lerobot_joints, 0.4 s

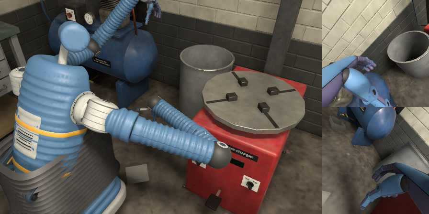R joints 77 66 -72 140 35 -64 53, 565 -212 442, 1 0 -100, 91 42 1, 70, tips 15 -1 142, 24 84 142, 7 83 142, -9 32 70. L joints 109 9 -36 84 34 -115 39, 901 22 922, 0 0 -100, -100 0 0, 116, tips 15 27 139, 23 -111 142, 6 -111 142, -11 -112 137. Torso joints 31. Camera -512 -952 1584, 66 43 -62, 54 -84 -1
{"right_j1.pos": 76.9, "right_j2.pos": 66.5, "right_j3.pos": -72.1, "right_j4.pos": 140.0, "right_j5.pos": 35.2, "right_j6.pos": -64.1, "right_j7.pos": 53.2, "right_grip.pos": 60, "right_thumb_x.pos": 14.7, "right_thumb_y.pos": -1.2, "right_thumb_z.pos": 142.5, "right_index_x.pos": 23.6, "right_index_y.pos": 84.4, "right_index_z.pos": 142.0, "right_middle_x.pos": 6.7, "right_middle_y.pos": 83.5, "right_middle_z.pos": 142.1, "right_ring_x.pos": -8.8, "right_ring_y.pos": 31.6, "right_ring_z.pos": 70.3, "left_j1.pos": 109.1, "left_j2.pos": 8.6, "left_j3.pos": -36.5, "left_j4.pos": 84.4, "left_j5.pos": 33.7, "left_j6.pos": -115.3, "left_j7.pos": 39.1, "left_grip.pos": 100, "left_thumb_x.pos": 15.1, "left_thumb_y.pos": 26.8, "left_thumb_z.pos": 138.8, "left_index_x.pos": 23.0, "left_index_y.pos": -110.9, "left_index_z.pos": 142.2, "left_middle_x.pos": 6.0, "left_middle_y.pos": -110.8, "left_middle_z.pos": 142.1, "left_ring_x.pos": -10.5, "left_ring_y.pos": -111.5, "left_ring_z.pos": 137.5, "t1.pos": 30.7}

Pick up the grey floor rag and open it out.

{"right_j1.pos": 70.1, "right_j2.pos": 64.6, "right_j3.pos": -76.6, "right_j4.pos": 137.6, "right_j5.pos": 25.3, "right_j6.pos": -59.2, "right_j7.pos": 53.0, "right_grip.pos": 61, "right_thumb_x.pos": 14.9, "right_thumb_y.pos": -1.4, "right_thumb_z.pos": 142.8, "right_index_x.pos": 23.6, "right_index_y.pos": 84.5, "right_index_z.pos": 142.0, "right_middle_x.pos": 6.7, "right_middle_y.pos": 83.0, "right_middle_z.pos": 142.1, "right_ring_x.pos": -8.8, "right_ring_y.pos": 31.6, "right_ring_z.pos": 70.4, "left_j1.pos": 109.3, "left_j2.pos": 8.6, "left_j3.pos": -36.4, "left_j4.pos": 84.4, "left_j5.pos": 33.7, "left_j6.pos": -115.4, "left_j7.pos": 39.1, "left_grip.pos": 100, "left_thumb_x.pos": 15.1, "left_thumb_y.pos": 26.8, "left_thumb_z.pos": 138.8, "left_index_x.pos": 23.0, "left_index_y.pos": -110.9, "left_index_z.pos": 142.2, "left_middle_x.pos": 6.0, "left_middle_y.pos": -110.8, "left_middle_z.pos": 142.1, "left_ring_x.pos": -10.5, "left_ring_y.pos": -111.5, "left_ring_z.pos": 137.5, "t1.pos": 30.0}
